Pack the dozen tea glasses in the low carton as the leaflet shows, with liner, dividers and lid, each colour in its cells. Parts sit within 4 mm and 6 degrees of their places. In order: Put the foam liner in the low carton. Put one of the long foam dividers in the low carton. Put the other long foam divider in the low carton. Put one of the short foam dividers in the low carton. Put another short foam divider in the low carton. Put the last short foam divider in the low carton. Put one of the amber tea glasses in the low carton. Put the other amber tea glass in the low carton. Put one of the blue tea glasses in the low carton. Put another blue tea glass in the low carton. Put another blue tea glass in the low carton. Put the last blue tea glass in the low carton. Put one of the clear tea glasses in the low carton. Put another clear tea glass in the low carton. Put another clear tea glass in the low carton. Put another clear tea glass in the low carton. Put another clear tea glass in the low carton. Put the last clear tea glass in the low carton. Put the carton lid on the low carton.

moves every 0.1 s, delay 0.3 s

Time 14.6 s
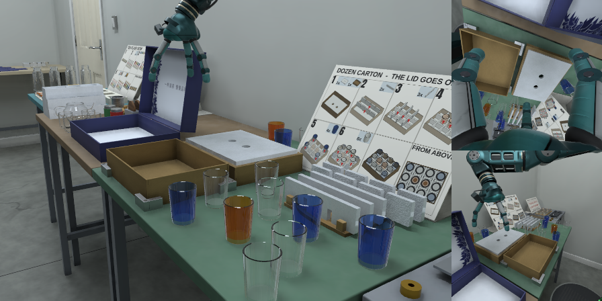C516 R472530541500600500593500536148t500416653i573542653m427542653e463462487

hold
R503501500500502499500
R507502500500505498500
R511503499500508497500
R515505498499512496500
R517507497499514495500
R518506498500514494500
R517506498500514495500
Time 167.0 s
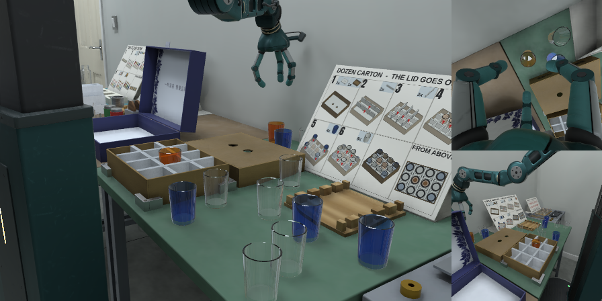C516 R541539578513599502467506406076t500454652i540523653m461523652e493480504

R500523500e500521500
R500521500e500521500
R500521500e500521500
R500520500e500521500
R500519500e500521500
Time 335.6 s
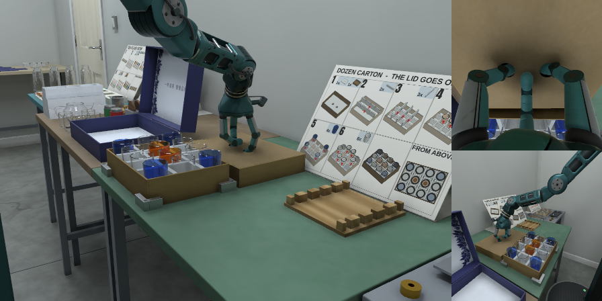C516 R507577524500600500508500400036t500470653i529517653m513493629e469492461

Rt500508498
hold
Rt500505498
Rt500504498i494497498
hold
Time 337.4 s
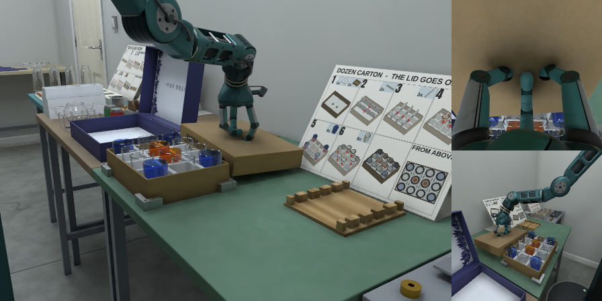C516 R507568523500600500508500400029t500472652i522513652m513493629e466495458

R500477500
R500479501
R500484501t500502499i504503502
R501488500i506503502
R501492500t500501499i506503502
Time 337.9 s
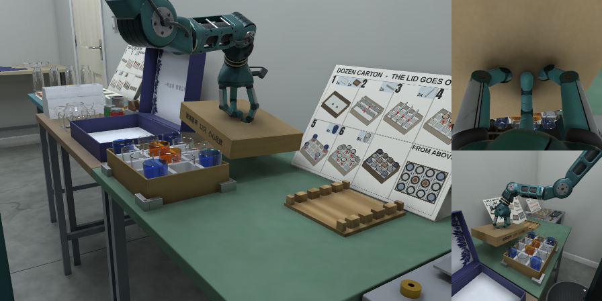C516 R507556523500600500508500400027t500474652i521512651m513493629e465497457

R500495500t500500499i501501500
R500498500t500499499i499499499
Ri498499499
Rt500501499
Rt500504498i499499500
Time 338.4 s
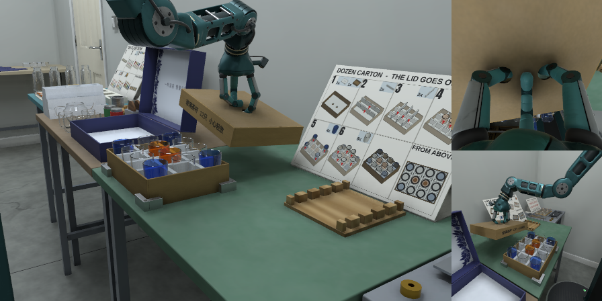C516 R507551524500600500508500400030t500475651i526515653m513493628e465496457

Rt500507498
Rt500508498m499500500
Rt500507498
Rt500503499m499501500
Rt500498500i499499500
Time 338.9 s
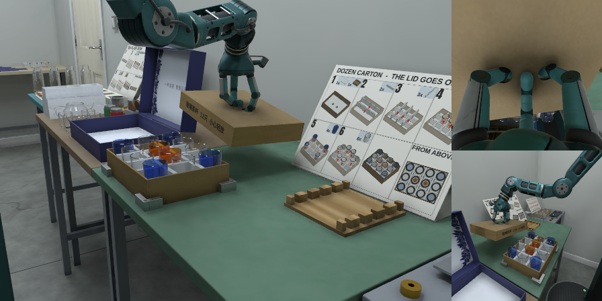C516 R507551524500600500508500400027t500477649i524514653m513493628e465496457

Rt500496500m498501501
Rt500496500m498501502
Rt500496500m498501503
Rt500496500m499500502
Rt500496500i501500500m501500501
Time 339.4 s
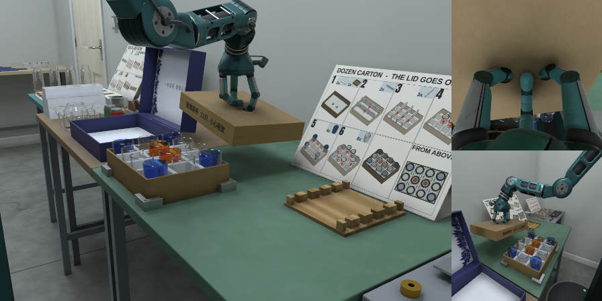C516 R507551524500600500508500400027t500476650i523513653m512493628e465496457

Rt500496500m502499500
Rt500496500m502499499
Rt500496500
Rt500499499m500500499
Rt500503499
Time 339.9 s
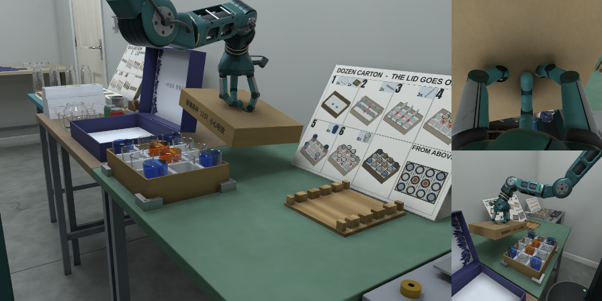C516 R507551524500600500508500400032t500469650i524514653m512493630e465496457

Rt500506500
hold
Rt500506500
Rt500505499
Rt500501499
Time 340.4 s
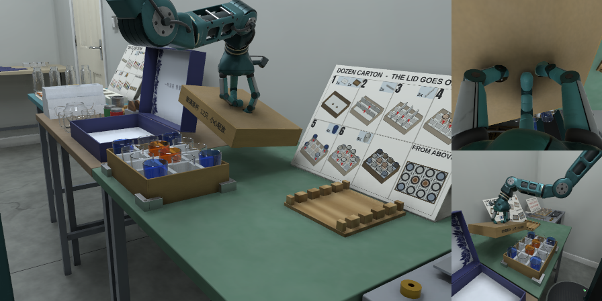C516 R507551524500600500508500400031t500470650i524514653m513493628e465496457

Rt500496500
Rt500496500
Rt500496500
Rt500496500
hold
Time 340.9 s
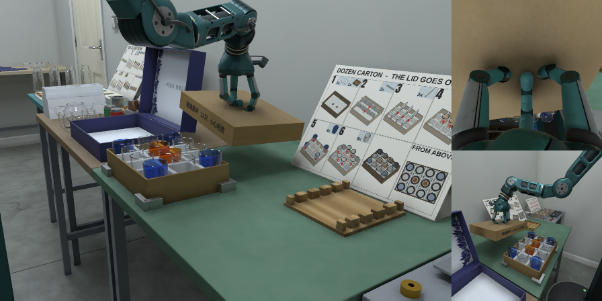C516 R507551524500600500508500400031t500472650i524514653m513493628e465496457

Rt500499499
Rt500502499
Rt500505499
Rt500508498
Rt500508498
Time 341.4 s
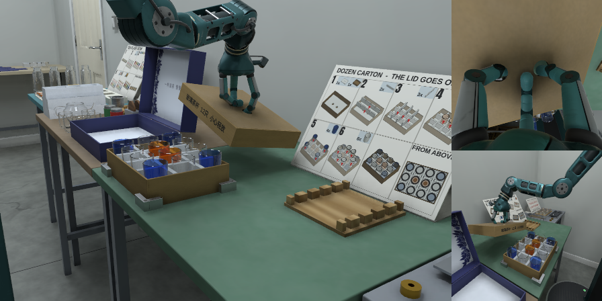C516 R507551524500600500508500400034t500467650i524514653m513493628e465496457

Rt500507498
Rt500504499
R500500500500500499500t500500499
R500500500499500498500t500496500m499501500
R500500499498500497500
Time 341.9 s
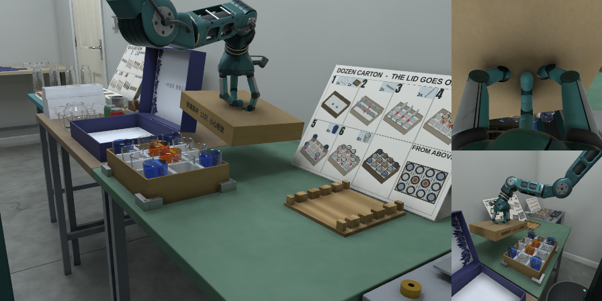C516 R507551524500600500508500400028t500475648i524514653m513493628e465496457

R500500499498500496500t500496500m498501500
R500501500497500495500t500496500
R500500500497500494500m499501501
R500500500497500494500t500499499m500500501
R499500499497500494500
